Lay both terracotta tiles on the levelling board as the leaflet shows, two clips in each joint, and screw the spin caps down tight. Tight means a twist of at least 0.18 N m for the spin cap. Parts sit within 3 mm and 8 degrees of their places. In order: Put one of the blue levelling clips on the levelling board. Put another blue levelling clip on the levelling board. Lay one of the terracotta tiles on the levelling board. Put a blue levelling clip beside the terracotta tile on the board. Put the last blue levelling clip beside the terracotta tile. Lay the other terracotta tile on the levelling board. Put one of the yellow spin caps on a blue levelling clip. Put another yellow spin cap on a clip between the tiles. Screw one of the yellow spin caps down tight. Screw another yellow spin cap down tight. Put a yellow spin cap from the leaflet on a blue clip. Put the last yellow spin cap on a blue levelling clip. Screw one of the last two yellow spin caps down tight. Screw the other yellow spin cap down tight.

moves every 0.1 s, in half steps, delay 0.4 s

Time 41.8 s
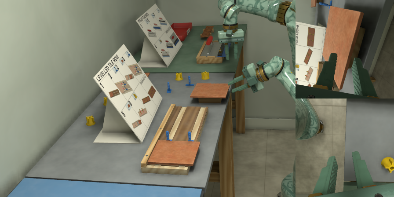C522 R578664757499600500400499499026e589614829 L568684711412540526539591489026e646692640

hold
L502500501500498500474
hold
L500498500
hold
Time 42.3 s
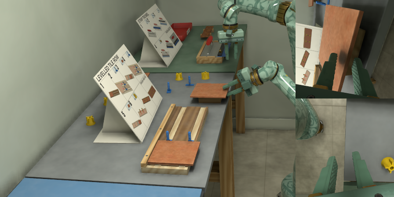C522 R578664757499600500400499499026e589614829 L563687713412540526539592489026e647694644

hold
hold
L498482501e499504518
L495460503499500498500e495506536
L493442504
L489436503
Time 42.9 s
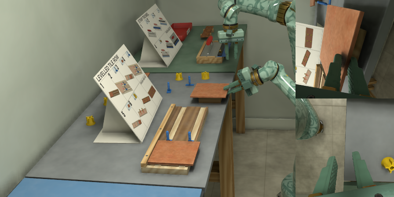C522 R578664757499600500400499499026e589614829 L563687713412539526538592490012e648694645

L487432496
L483434480500500500500e464480510
L474446448501500504500e471478472
L465462416e486480437
L461474400502498507500e499480420
